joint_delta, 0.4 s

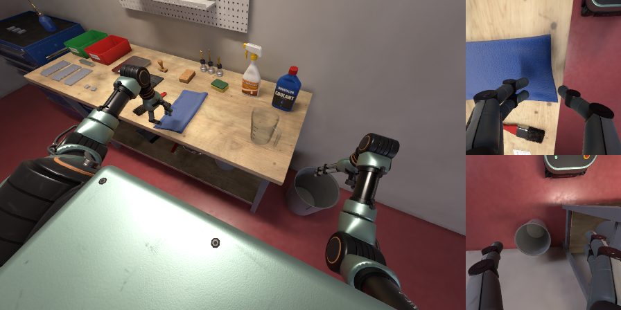R joints 26 0 85 0 -110 -90, 544 -237 920, 0 0 -100, 0 100 0, 126, tips 0 -75 146, 12 74 147, -12 74 147. L joints 15 54 80 52 -92 -10, 488 575 978, 12 2 -99, -99 3 -12, 46, tips 0 32 145, 12 -31 147, -12 -31 147. Torso joints 802. Camera 116 31 1549, 48 23 -85, 43 -90 0

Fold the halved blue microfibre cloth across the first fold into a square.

L487503506515515585501t500500500i500500500m500500500
